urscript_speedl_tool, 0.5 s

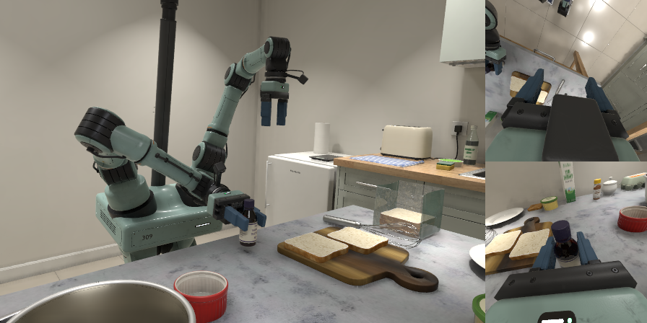R 31 263 780, 60 17 -78, -79 0 -61, 41. L 100 52 1124, 0 100 0, 57 0 82, 84. Camera 341, 0 16 99, 100 -3 0

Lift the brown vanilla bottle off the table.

speedl(in_tool([-0.002, -0.005, -0.009, 0.13, 0.00, -0.02]), a=5) # right
rq_move(169) # right
speedl(in_tool([-0.045, -0.116, 0.047, 0.00, 0.00, 0.29]), a=5) # left
rq_move(52) # left
